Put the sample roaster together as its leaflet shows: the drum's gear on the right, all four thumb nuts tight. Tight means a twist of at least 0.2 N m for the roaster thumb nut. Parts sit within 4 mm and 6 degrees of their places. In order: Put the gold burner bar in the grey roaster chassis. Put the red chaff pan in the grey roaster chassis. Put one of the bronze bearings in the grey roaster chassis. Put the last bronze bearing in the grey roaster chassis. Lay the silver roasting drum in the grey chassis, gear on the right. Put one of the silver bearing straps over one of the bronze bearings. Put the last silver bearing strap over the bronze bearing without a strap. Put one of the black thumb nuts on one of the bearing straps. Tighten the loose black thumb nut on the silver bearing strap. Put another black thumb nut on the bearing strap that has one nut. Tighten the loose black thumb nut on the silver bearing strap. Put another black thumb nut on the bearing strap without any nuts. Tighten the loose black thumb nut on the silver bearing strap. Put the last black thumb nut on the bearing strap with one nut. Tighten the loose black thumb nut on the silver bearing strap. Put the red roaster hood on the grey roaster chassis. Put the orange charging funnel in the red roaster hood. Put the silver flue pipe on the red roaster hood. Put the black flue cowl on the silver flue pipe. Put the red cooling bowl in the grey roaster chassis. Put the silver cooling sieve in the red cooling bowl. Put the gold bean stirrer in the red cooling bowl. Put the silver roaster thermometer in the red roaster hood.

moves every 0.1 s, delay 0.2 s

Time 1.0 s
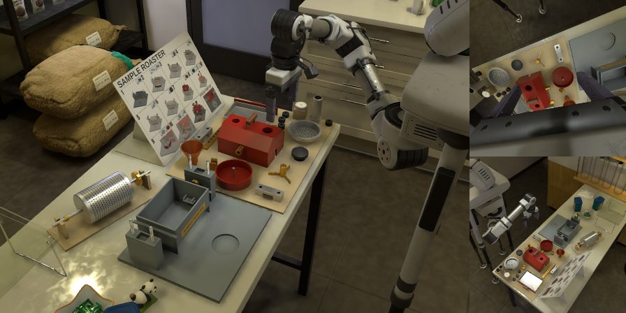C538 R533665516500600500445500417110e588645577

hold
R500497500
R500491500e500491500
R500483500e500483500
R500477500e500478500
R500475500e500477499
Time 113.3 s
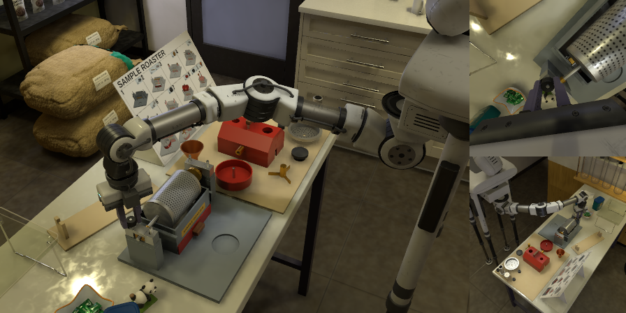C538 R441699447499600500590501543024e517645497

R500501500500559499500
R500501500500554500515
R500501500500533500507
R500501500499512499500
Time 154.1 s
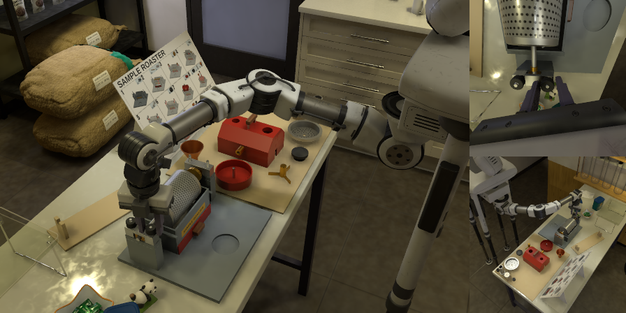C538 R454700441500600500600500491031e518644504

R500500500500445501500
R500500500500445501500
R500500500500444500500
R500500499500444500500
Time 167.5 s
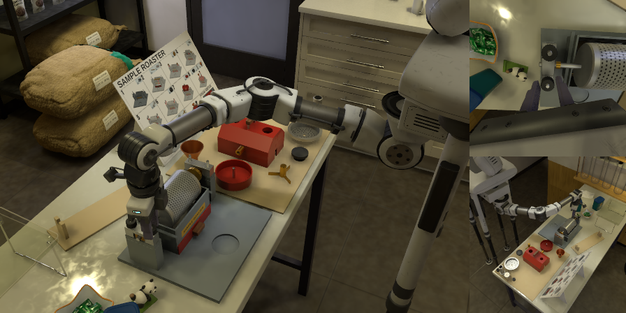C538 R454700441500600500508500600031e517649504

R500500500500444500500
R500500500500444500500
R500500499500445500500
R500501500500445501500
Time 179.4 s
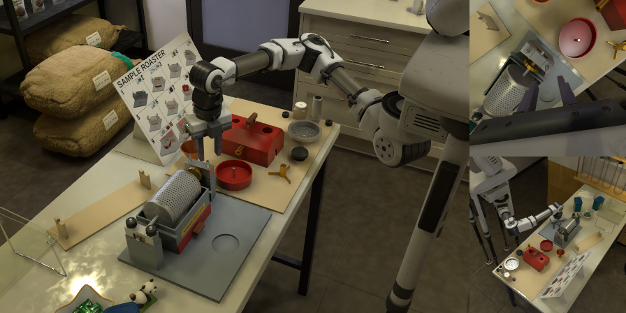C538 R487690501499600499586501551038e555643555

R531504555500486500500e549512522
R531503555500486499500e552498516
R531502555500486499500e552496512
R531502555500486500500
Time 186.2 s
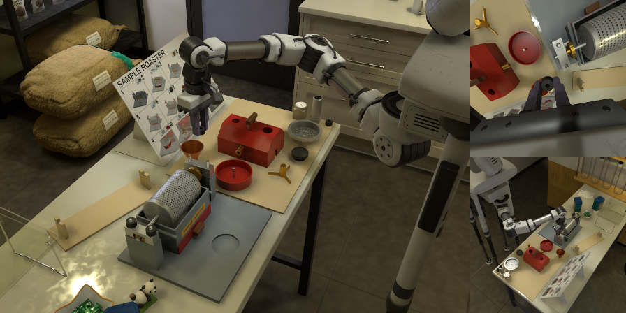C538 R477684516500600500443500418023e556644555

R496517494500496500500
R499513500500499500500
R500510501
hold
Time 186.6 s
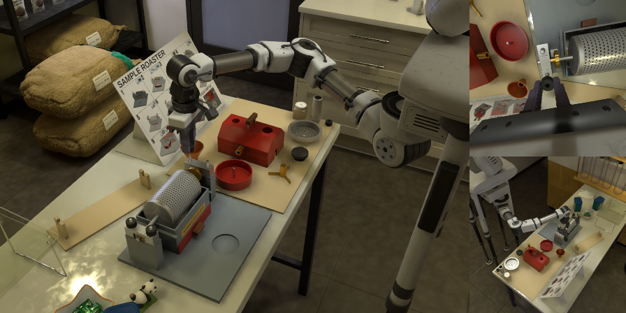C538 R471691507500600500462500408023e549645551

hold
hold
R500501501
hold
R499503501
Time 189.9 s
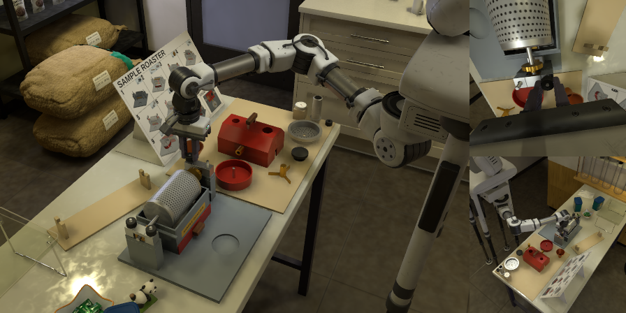C538 R472699508499600500411500546022e551642551

R499501499499559500500
R498501500499559500500e499499499
R498501500499558500500e499503501
R498501500499558500500e500500500
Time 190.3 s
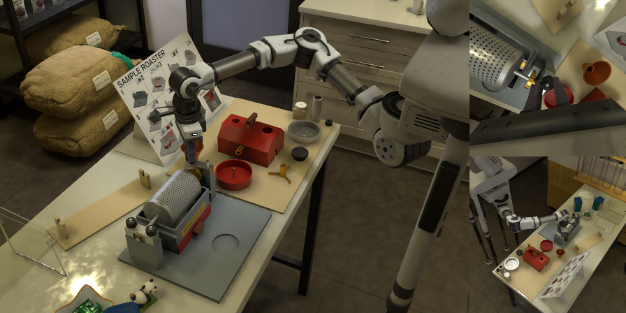C538 R472699508500600500478500598022e552636550

R499501500499559500500e500503501
R499501501499559500500
R499501501500559500500e500500500
R499501501500559500500e500504502
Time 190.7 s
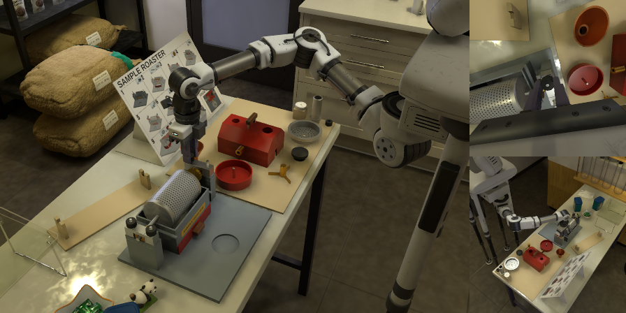C538 R472699507500600500561500579022e552637550

R500501502500559500500
R500501502500558500500
R501501502500558500500
R501501502500555499515
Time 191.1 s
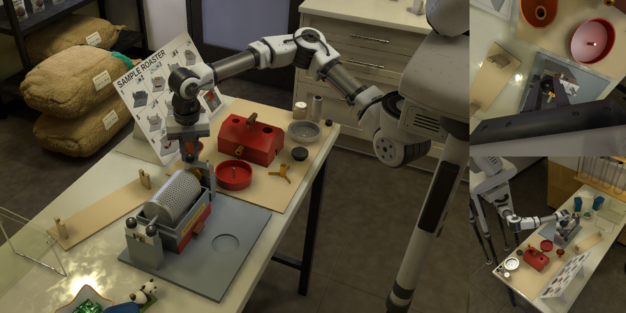C538 R471699507499600500600501504022e552637550

R501501501499535499509
R502501501500513500500
hold
hold
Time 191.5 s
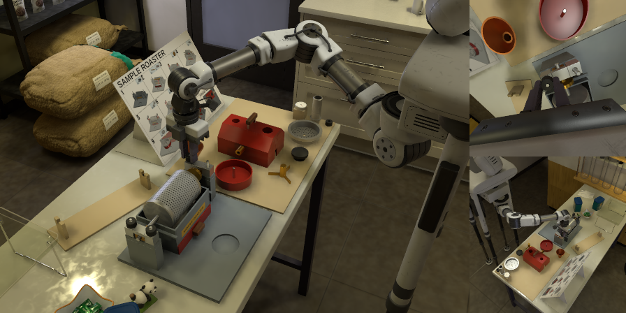C538 R471699507499600499578500437022e552631548

hold
R499500500500496500500
R500500500500477500500
R500500500500456500500
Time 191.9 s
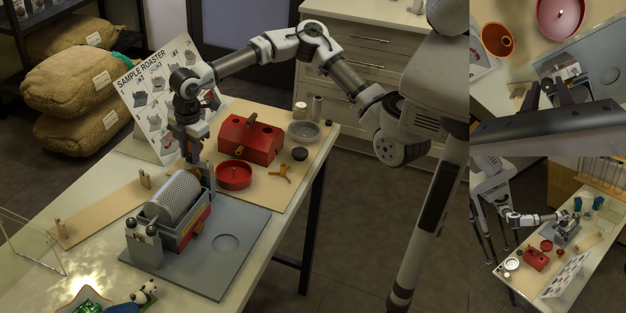C538 R472699508499600500576500435031e553631548

R500500500500446500500e497517506
R500500500500444500500
R500501500500445500500
R500500500500445501500
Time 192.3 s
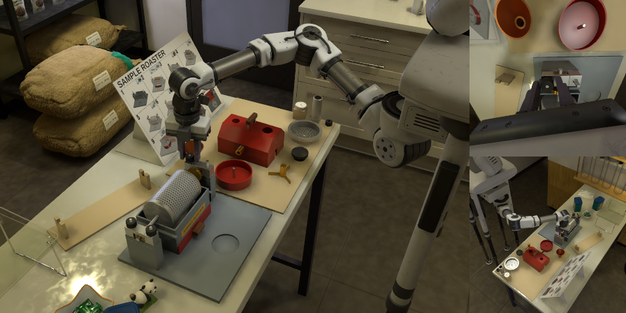C538 R472699508500600499599500485031e552636550

R500500500500444501500
R500500500501444500500
R500500500501444500500
R500500500500445500500
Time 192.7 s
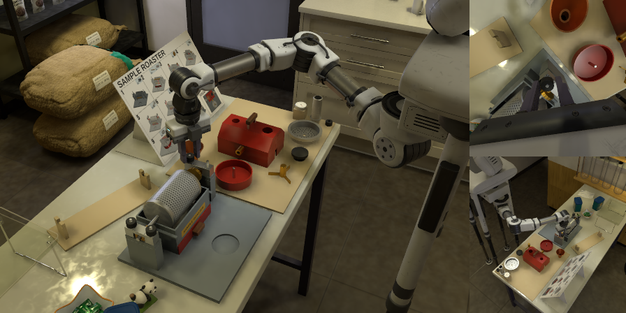C538 R472699508499600499577501564031e551641551

R500500501500445501500
R499500500500444501500
R500500500500444500500
R500500500500445500500
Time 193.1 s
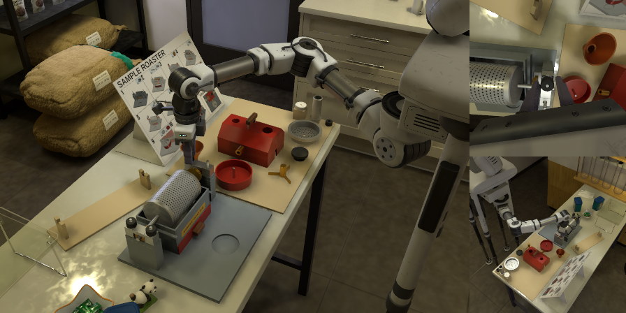C538 R472699508500600499503501600031e551645552

R500500500500445500500
R500500500501444500500
R500501500500444501500
R500500500500444500500
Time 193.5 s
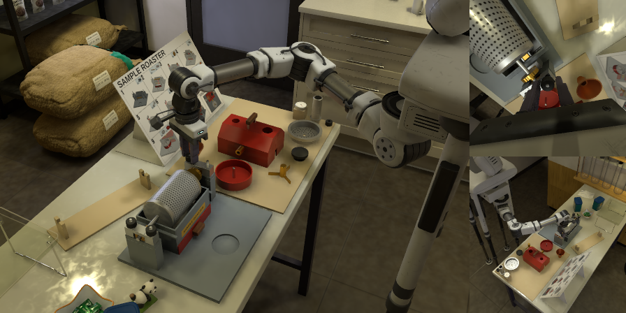C538 R472699508500600499428500569031e550649553

R500500501500445500500
R500500500500445500500
R500500500500444500500
R500500500500444501500
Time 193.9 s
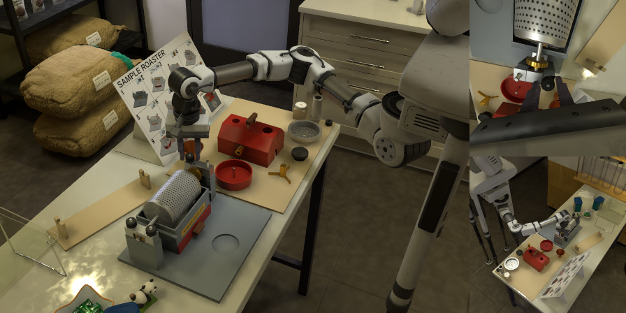C538 R472699508500600499400500492031e549652553

R500500500500445501500
R500500500501445500500
R500500499501444500500e497508499
R500500500500448500469
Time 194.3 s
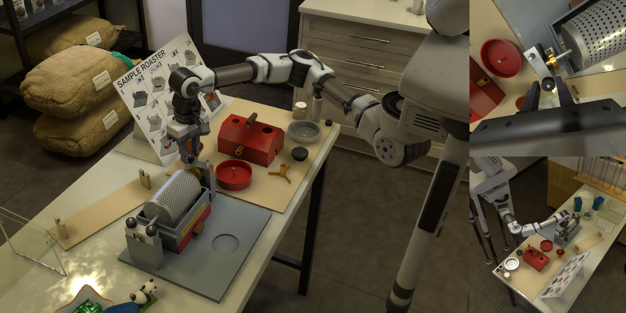C538 R472699508499600499440499420031e549654553

R500500500500467500500
R500500500500487500500
hold
hold
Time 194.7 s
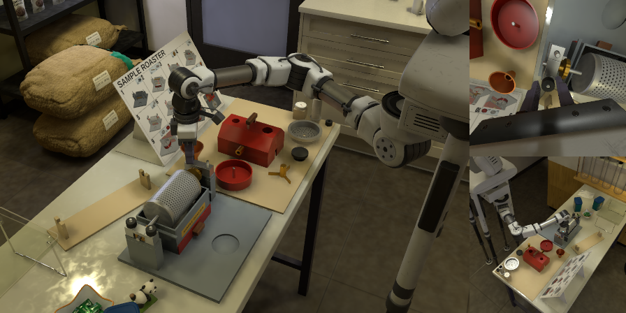C538 R472699508500600499505499400031e548657553

R500500500500500500500
hold
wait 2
R500500500500523500500
R500500500500547500500
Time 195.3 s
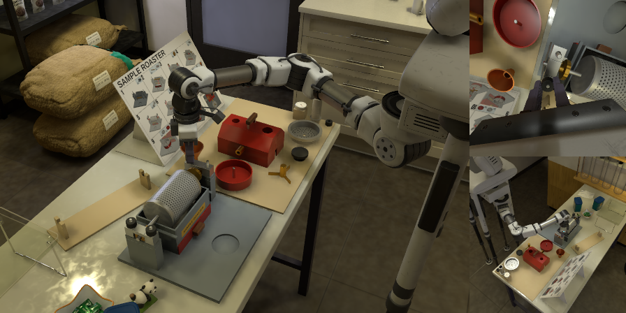C538 R472699508500600499508499400022e548657553

R500500501500555500500
R500500501500556500500
R500500501500556500500
R500500501499556500500
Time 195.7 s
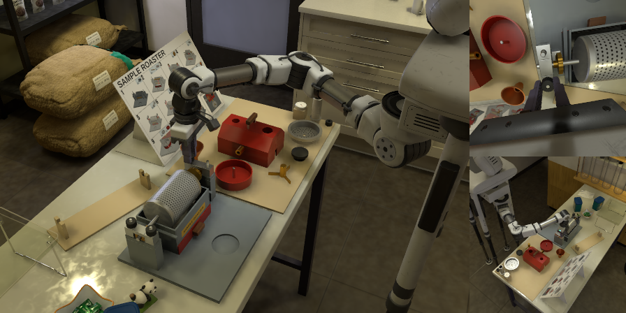C538 R472699508500600500455499411022e549655553

R500500501499556500500
R500500501500556499500
R500500501500556499500
R500500501499556500500e501497500
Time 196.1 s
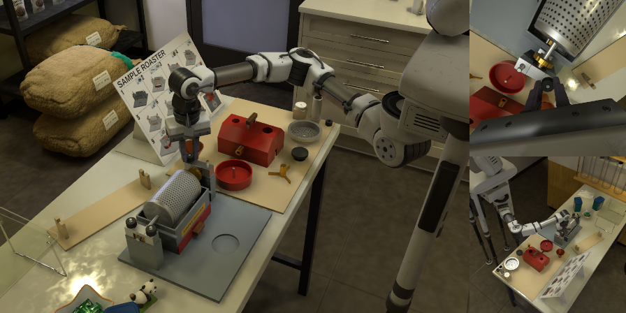C538 R471699508499600500403499475022e549653553

R500500501499556500500
R501500501499556499500
R501500501500556499500
R501500501500556499500
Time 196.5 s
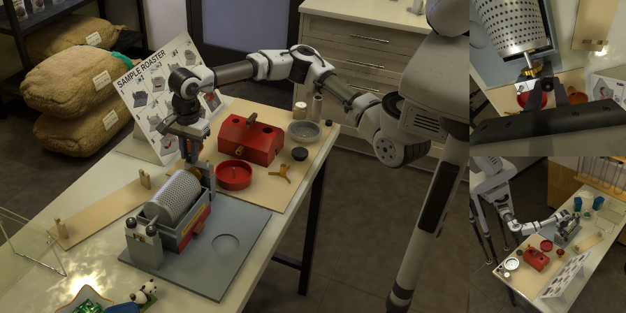C538 R471699508499600500417500556022e550650553

R501500501499556499500
R501500501499556499500
R501500501499556499500
R501500500499556499500
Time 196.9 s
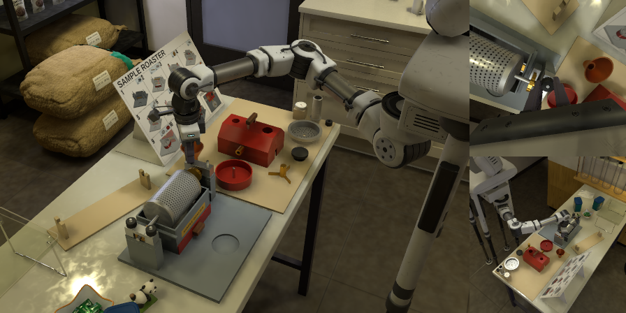C538 R471699508499600500487500599022e550646552

R501500500499556499500
R501500500499555500500e502492499
R501500500499555500500
R501500500499556499500
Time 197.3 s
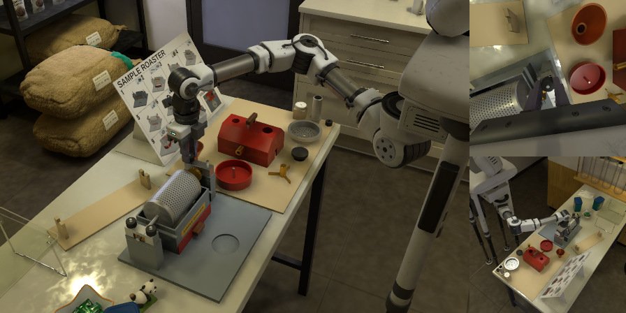C538 R471699508500600500566500575022e551642551

R501499500499556499500
R501499500499556500500
R501499500500556500500
R500499500500552499514
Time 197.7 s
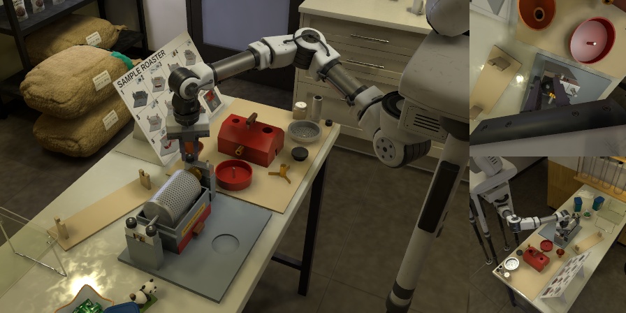C538 R471699508500600500600500501022e552637550

R500499500499532499509
R500499500500511500500
R500499500500502500500
hold
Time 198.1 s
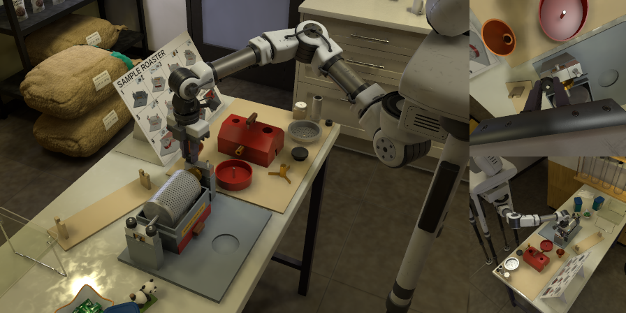C538 R472699508500600500577500437022e552632548

hold
R500501500500496500500
R500501500500476500500e499510504
R500500500500455500500
